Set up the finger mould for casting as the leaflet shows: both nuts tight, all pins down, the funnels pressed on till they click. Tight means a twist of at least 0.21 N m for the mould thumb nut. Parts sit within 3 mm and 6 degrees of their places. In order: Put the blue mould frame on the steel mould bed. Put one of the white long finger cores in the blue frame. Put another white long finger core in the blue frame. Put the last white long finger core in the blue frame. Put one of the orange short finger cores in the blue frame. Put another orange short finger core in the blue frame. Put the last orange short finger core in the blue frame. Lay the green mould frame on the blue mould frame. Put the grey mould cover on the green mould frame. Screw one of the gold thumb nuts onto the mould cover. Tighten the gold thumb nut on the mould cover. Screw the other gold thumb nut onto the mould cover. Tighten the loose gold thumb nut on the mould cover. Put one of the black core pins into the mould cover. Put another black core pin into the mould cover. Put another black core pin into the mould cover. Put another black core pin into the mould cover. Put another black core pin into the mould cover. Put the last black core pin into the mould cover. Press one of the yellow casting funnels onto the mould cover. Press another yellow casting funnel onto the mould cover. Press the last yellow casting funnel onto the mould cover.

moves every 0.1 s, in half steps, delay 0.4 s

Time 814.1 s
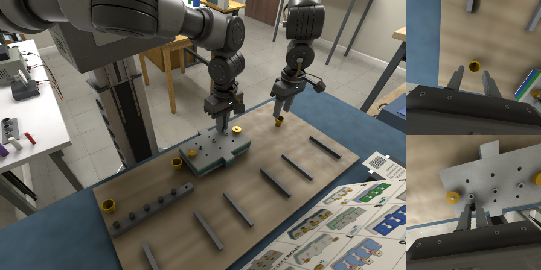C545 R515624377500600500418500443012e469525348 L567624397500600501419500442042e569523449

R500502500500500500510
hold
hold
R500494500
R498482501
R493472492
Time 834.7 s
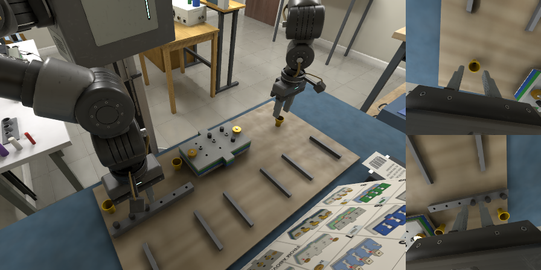C545 R464623312500600500417500444025e414520301 L567624397500600501419500442042e569523449

hold
R501512502
R502524503e510512501
R502530503e513514502
R500522500
R500514500
R500508500
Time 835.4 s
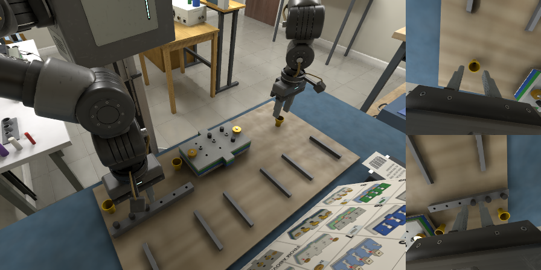C545 R464623312500600500417500444025e414520301 L567624397500600501419500442042e569523449

hold
hold
hold
R500500500500500500475
hold
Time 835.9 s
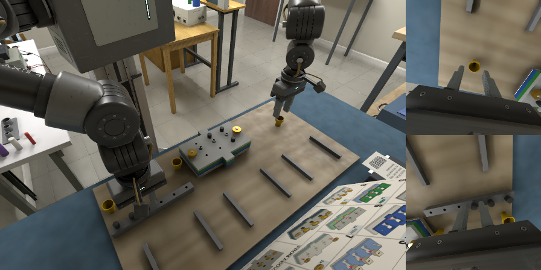C545 R465628312500600500417500444025e416523302 L567624397500600501419500442042e569523449

hold
hold
hold
hold
R501494502
R501488502
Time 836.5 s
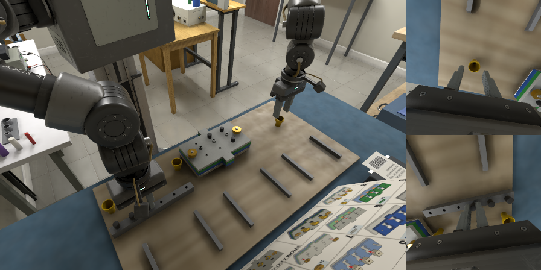C545 R465628312500600500417500444013e416523302 L567624397500600501419500442042e569523449

R501474502
R501462502
R508452509
R524452525
R546456545
R567464564
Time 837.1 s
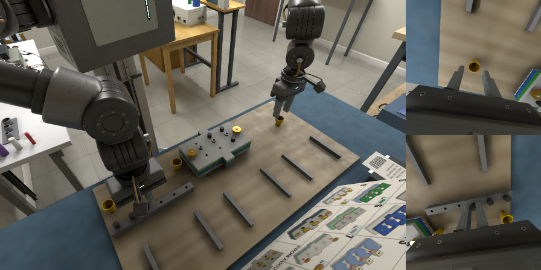C545 R465625312500600500417500444012e415522302 L567624396500600501419500442042e569523449

R578474574e581482542
R585480582
R585484582
R584488585
R583492583
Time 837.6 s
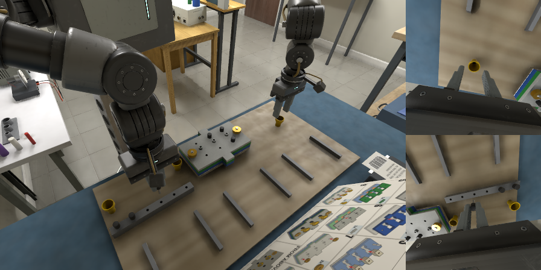C545 R474615321500600500417500444012e421515305 L567624397500600501419500442042e569523449

R582496581
R584500580e581506572
R584504580
R573506570
R555512556
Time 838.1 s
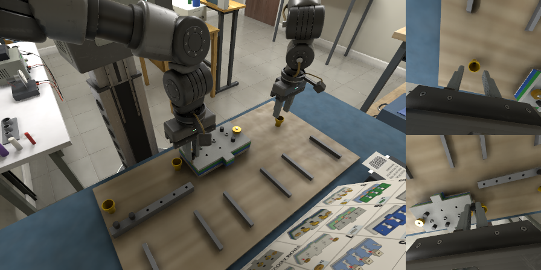C545 R494612341500600500417500444012e442514318 L567624397500600501419500442042e569523449

R533514531
R516514514
R505510504
R500508500
hold
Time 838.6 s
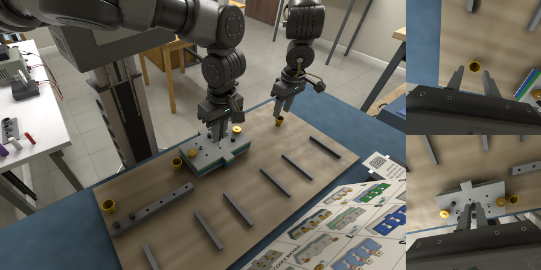C545 R511614358500600500417500444012e459517335 L568624397500600501419500442042e569523449

R500502500
hold
R498500501
hold
hold
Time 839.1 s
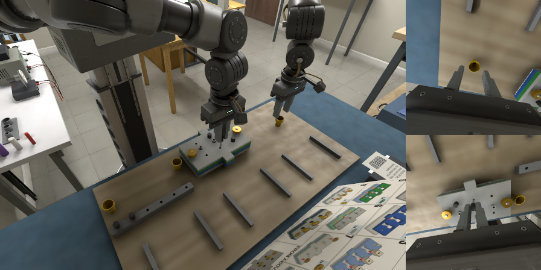C545 R513616359500600500417500444012e461519337 L567624397500600501419500442042e569523449

R498502501
R497504499
R497508499
R497508499
R500508500
R500508500
R501510502
R498512501
